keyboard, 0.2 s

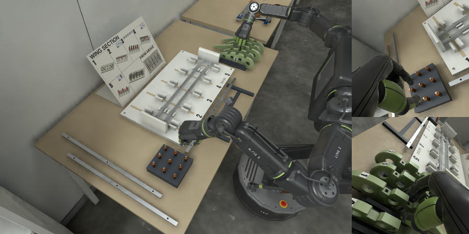R 409 834 1210, -3 100 -5, -51 -6 -86, 21, tips 15 29 125, 23 65 125, 6 65 125, -10 40 66, -21 39 59. L 55 698 440, -1 100 -1, 90 0 -43, 12, tips 15 -28 125, 15 -65 125, 7 -44 74, -10 -40 66, -21 -39 60. Base. Camera 884, 0 78 62, 100 0 0

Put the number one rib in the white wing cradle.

R> x11 thumb 0 6 0 index 0 -5 0 middle 0 -5 0 L> x1
